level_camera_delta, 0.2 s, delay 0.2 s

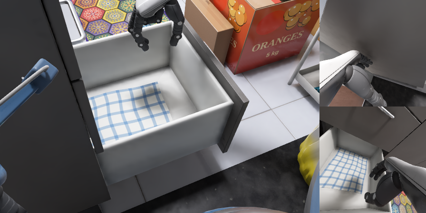R 7 545 645, 9 100 -2, -100 9 -2, 61, tips 21 25 176, 34 107 178, 9 108 178, -14 57 94, -30 55 85. L -243 382 126, 0 100 0, 93 0 -37, 136, tips 21 16 175, 30 -149 177, 6 -149 178, -18 -150 173, -40 -147 146. Camera 911, 1 80 60, 100 -2 0

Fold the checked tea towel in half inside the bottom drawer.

R473509505503504496501t500500500i500500500m500500500r500500500l500500500 L500500500500500500500
